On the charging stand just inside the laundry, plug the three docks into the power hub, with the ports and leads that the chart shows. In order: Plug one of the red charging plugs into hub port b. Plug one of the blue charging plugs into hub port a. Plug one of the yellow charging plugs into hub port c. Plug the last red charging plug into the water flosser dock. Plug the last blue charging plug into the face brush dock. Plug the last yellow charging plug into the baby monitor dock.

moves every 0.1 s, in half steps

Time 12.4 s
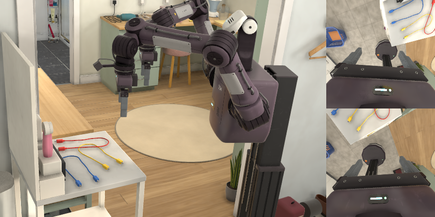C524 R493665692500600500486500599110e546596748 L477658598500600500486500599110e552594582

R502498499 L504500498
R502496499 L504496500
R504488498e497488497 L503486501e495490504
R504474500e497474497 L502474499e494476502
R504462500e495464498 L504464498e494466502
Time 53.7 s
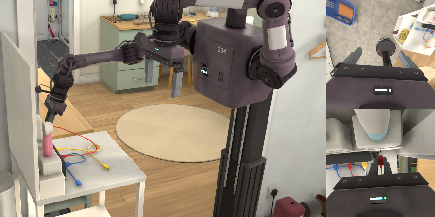C524 R394719672469594483452500588014e478646724 L507615538500600500439500579110e581551562

hold
hold
hold
hold
hold
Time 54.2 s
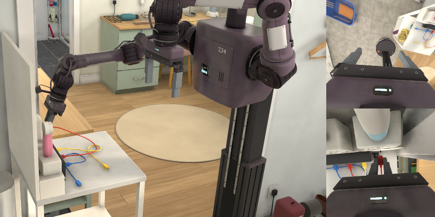C524 R393719672469594483452500588014e478646724 L507615538500600500439500579110e581551562

R499498498502500499500
R497498497
R495498493
R494498496
R494496496
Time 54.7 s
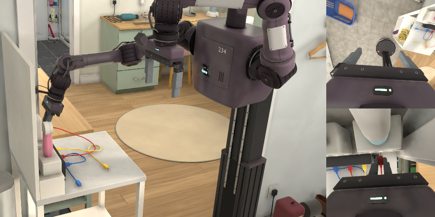C524 R391720671470594483452500588014e477647721 L507615538500600500439500579110e581551562

R496496495
R496498495
R491496495
R491496493
R488496492
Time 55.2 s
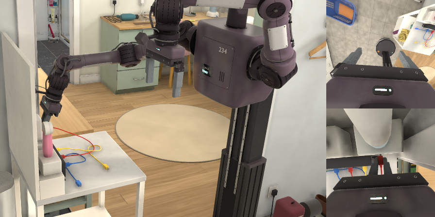C524 R390720670471594484451500587014e475647718 L508615539500600500439500579110e581551562

R485496491
R483496490
R483496492
R502498499500500500500
R502498499499502503500
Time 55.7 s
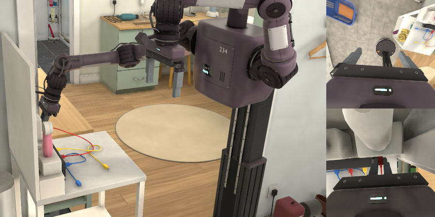C524 R389720669471594484451500587014e474647715 L508615538500600500439500579110e580551562

hold
hold
hold
hold
R504496498499500503500
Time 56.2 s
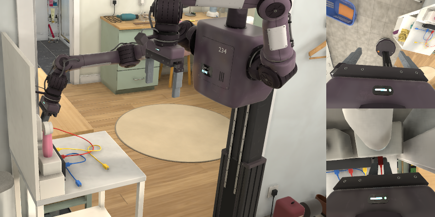C524 R389720669470594484452500588014e475647716 L508615538500600500439500579110e581551562

R504496500
R506496499
hold
hold
R506496499500500500514
hold
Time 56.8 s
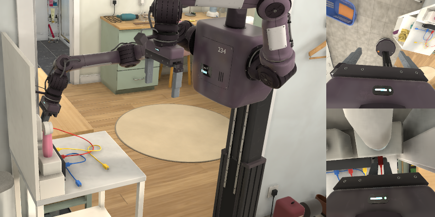C524 R389720669469594484452499588014e475647718 L507615538500600500439500579110e581551562

hold
hold
hold
R503498501
R503494501
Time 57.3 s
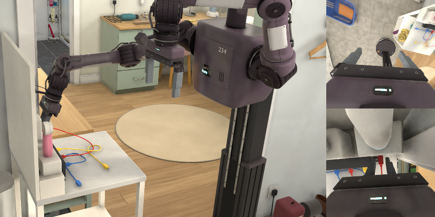C524 R389719669470594484452499588028e475647718 L508615538500600500439500579110e581551562

R507488501
R512478503500498500503
R520466502500496500500
R533462495500486500500
R550470481500474500500
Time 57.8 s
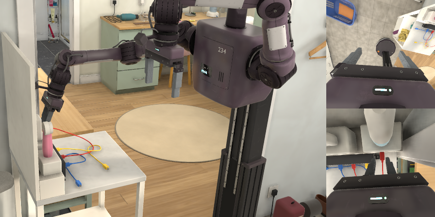C524 R393713669471594482447500585031e477645722 L508615538500600500439500579110e581551562

R566482465501460502495
R581494450503448501500
R590502440503442501500
R594506434501438502505
R589512429501438502500
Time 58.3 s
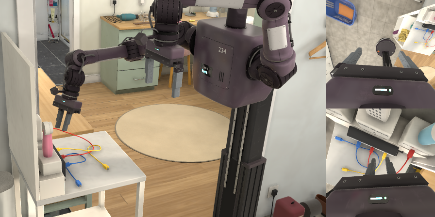C524 R415712655481594472413497550026e480644728 L508615538500600500439500579110e581551562

R578518428501438502500
R566526420501438502500
R549534412501438502500
R541540407499438503500
R535542403499438503500
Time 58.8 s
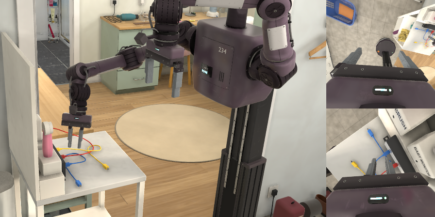C524 R431721632498594465400495492026e477651715 L507615538500600500439500579110e581551562

R532542408499442503500
R530536418499448503500
R523528438499458503500
R516516461499472503500
R511508480501486502500
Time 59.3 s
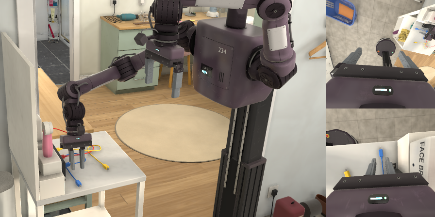C524 R437730612512594467414493450026e473655694 L508615538500600500439500579110e581551562

R506502493
hold
hold
hold
hold
hold
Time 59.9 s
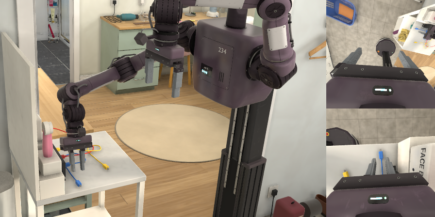C524 R437731611512594468415493448026e473655692 L508615538500600500439500579110e581551562

R504508498
R504518494500498500500
R506530489
R507538486
R508538488
